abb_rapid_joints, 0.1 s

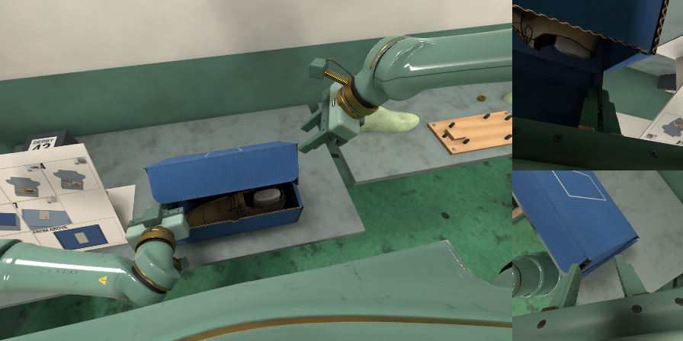R joints 107 62 -121 126 98 -51 8, 397 -187 288, 23 42 -88, 93 -37 6, 48. L joints 54 37 -117 124 14 -119 156, 374 151 165, 91 3 -42, -6 100 -5, 3. Torso joints 500. Base. Head -12 57. Camera 92 -14 674, 53 -11 -84, -20 -98 0
T_ROB_R: MoveAbsJ [107.1,61.6,-120.6,125.7,98.4,-50.6,7.7], vmax, fine, tool0;
T_ROB_R: g_MoveTo 47.7;
T_ROB_L: MoveAbsJ [54.3,37.1,-116.6,124.2,13.6,-118.9,155.8], vmax, fine, tool0;
T_ROB_L: g_MoveTo 3.2;
Set_torso [499.8];
Set_base [0.0,0.0,0.0];
Set_head [-11.6,57.3];

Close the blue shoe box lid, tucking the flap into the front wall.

T_ROB_R: MoveAbsJ [108.6,55.5,-119.2,122.1,109.7,-55.8,0.6], vmax, fine, tool0;
T_ROB_R: g_MoveTo 49.2;
T_ROB_L: MoveAbsJ [54.3,37.0,-116.4,124.0,14.1,-118.7,155.6], vmax, fine, tool0;
T_ROB_L: g_MoveTo 4.0;
Set_head [-11.7,57.2];
